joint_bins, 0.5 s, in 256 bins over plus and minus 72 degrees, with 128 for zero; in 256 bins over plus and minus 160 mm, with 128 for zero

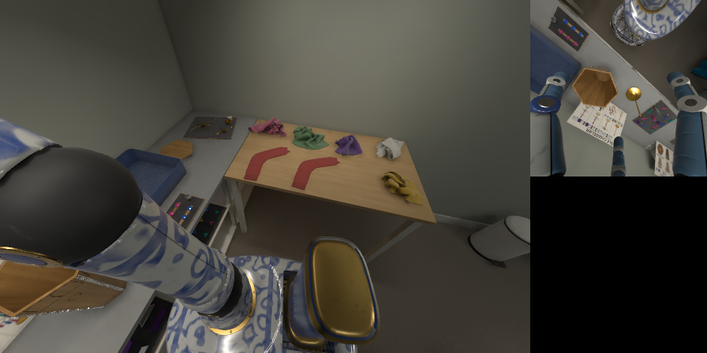R joints 0 4 3 61 0 115 -87, 396 18 1405, 0 0 -100, 0 100 0, 142, tips 0 -82 147, 71 41 147, -71 41 147. Torso joints 592. Base. Head -85 48. Camera -53 72 1614, 6 -67 -74, -100 -9 0

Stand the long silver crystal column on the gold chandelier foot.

128 128 128 128 128 128 128 255 128 128 128 128 128 128 128 128 128 128 153 233 121 128 128
